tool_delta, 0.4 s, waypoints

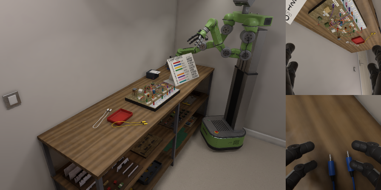R 326 892 2448, -60 74 -30, -46 -1 89, 58, tips 18 -37 137, 18 37 137, -18 36 136, -18 -37 137. L 473 449 1898, -68 71 -19, 27 0 -96, 126, tips 18 74 147, 18 -74 147, -18 -74 146, -18 74 147. Base. Camera 921, 0 47 89, 100 0 0

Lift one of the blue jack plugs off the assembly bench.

R497497503501500501501t500500500i500501500m500503502r500500500 L500500500500500500500t500500499i500500500m500500500r500500500 B500500500
